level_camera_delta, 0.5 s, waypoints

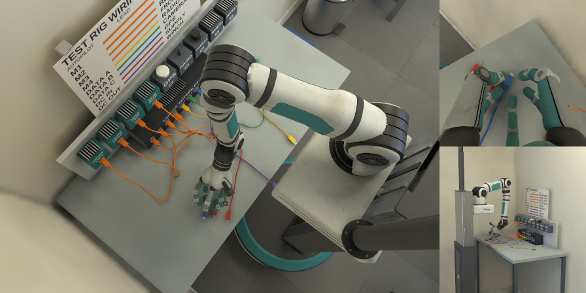R -16 1221 161, -26 65 -71, -82 24 52, 41, tips 0 -28 146, 28 -9 146, 17 23 147, -17 23 147, -27 -9 147. Base. Camera 2126, 2 96 29, 100 -2 0

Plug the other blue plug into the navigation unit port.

R499523504500499500476t500509498i490504497m494492497r506492497l510503497 B500500500
